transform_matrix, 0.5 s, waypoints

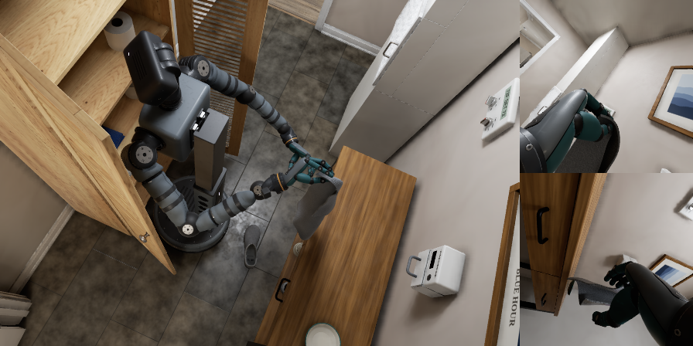R -445 -162 907, -21 96 -18, -96 -17 23, 64, tips 15 7 124, 21 86 125, 4 86 125, -13 87 122, -28 89 109. L -499 7 1342, -99 -13 10, -16 82 -55, 0, tips 11 -38 124, 20 -51 126, 4 -54 127, -12 -47 122, -28 -49 109. Camera -346 549 2402, 4 -39 -92, -91 -39 13
right matrix: -0.189 -0.958 -0.215 -0.445 -0.220 -0.172 0.960 -0.162 -0.957 0.229 -0.179 0.907; gripper: 0.064; thumb: 0.015 0.007 0.124; index: 0.021 0.086 0.125; middle: 0.004 0.086 0.125; ring: -0.013 0.087 0.122; little: -0.028 0.089 0.109
left matrix: 0.008 -0.160 -0.987 -0.499 0.554 0.822 -0.129 0.007 0.832 -0.546 0.096 1.342; gripper: 0.000; thumb: 0.011 -0.038 0.124; index: 0.020 -0.051 0.126; middle: 0.004 -0.054 0.127; ring: -0.012 -0.047 0.122; little: -0.028 -0.049 0.109

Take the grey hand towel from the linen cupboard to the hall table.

right matrix: -0.189 -0.958 -0.215 -0.456 -0.220 -0.172 0.960 -0.135 -0.957 0.229 -0.179 0.907; gripper: 0.061; thumb: 0.015 0.012 0.124; index: 0.021 0.084 0.125; middle: 0.004 0.085 0.125; ring: -0.012 0.086 0.122; little: -0.028 0.088 0.109
left matrix: 0.006 -0.159 -0.987 -0.499 0.550 0.825 -0.129 0.007 0.835 -0.542 0.092 1.342; thumb: 0.017 -0.058 0.117; index: 0.020 -0.039 0.121; middle: 0.005 -0.045 0.123; ring: -0.012 -0.048 0.122
